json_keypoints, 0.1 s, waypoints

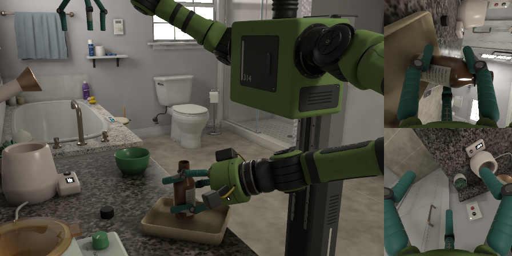R 503 -241 385, 0 0 -100, 0 100 0, 102. L 418 140 68, 66 -67 -33, 49 5 87, 54. Camera 671 736 377, -42 -87 -26, -90 44 -1
{"right": {"points": [502.6, -240.9, 504.7, 502.6, -301.9, 384.7, 502.6, -179.9, 384.7]}, "left": {"points": [338.4, 220.8, 107.4, 436.0, 142.0, 100.4, 399.9, 138.2, 35.5]}}

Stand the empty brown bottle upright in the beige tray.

{"left": {"points": [338.4, 220.7, 104.1, 434.5, 141.8, 94.6, 401.2, 138.2, 34.7]}}
